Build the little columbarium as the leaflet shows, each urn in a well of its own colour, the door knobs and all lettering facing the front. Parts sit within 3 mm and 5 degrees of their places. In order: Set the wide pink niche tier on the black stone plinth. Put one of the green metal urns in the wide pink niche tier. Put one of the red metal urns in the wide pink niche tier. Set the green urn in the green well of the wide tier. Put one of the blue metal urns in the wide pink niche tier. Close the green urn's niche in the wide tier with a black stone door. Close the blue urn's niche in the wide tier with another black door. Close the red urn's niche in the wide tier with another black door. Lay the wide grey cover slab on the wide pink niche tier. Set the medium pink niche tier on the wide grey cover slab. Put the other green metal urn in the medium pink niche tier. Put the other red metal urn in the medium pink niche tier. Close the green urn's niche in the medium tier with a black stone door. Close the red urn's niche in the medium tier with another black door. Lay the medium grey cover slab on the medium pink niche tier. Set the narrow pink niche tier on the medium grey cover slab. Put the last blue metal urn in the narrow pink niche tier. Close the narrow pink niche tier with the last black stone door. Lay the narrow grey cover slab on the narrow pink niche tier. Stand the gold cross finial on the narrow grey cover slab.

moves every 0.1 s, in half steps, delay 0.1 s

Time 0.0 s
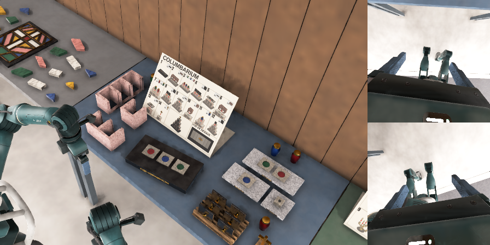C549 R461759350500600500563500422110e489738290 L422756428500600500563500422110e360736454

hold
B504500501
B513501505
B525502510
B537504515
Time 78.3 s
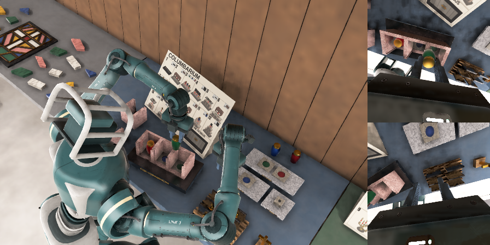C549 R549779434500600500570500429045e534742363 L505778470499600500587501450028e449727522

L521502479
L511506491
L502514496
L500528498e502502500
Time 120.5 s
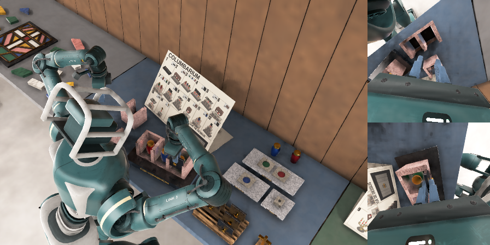C549 R504794457500600500449500414005e531729387 L426773519500600500491500600031e365754546

R500512500
R500512500
R500512500
R500512500
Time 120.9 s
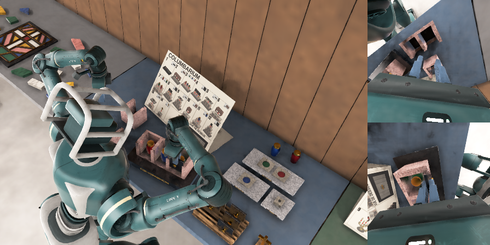C549 R504797457500600500449500414005e532730388 L426773519500600500491500600031e365754546

R500512498
R500510498
R498510498
R498510500
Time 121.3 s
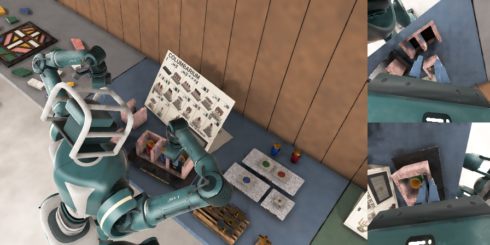C549 R505799457500600500449500414005e532731388 L426773519500600500491500600031e365754546

R498512498
R500512498
R500510498
R500510498
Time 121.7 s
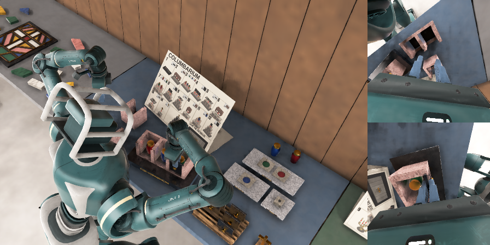C549 R505802457500600500449500414005e533732389 L426773519500600500491500600031e365754546

R500510498
R500510500
R500500500
hold
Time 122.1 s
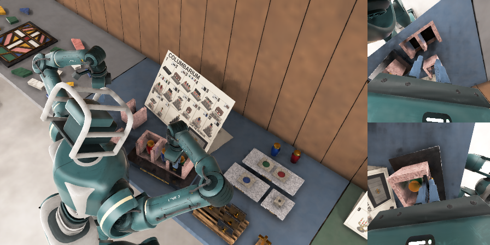C549 R505803457500600500449500414005e533733389 L426773519500600500491500600031e365754546

hold
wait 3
R498500500500500500514
R498500498500500500510
hold
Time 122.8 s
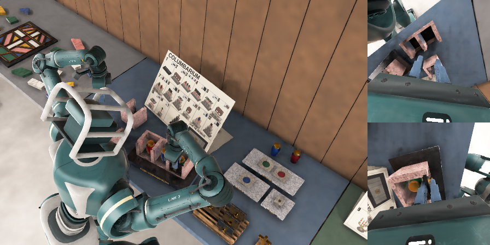C549 R504803457500600500449500414015e533733389 L426773519500600500491500600031e365754546

hold
hold
R500492502
R500480502
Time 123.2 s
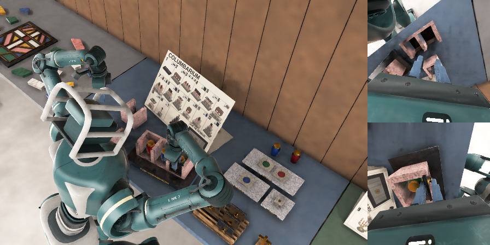C549 R504803457500600500449500414015e533733389 L426773519500600500491500600031e365754546

R502462498
R506448494
R517456477500502500500
R532472456
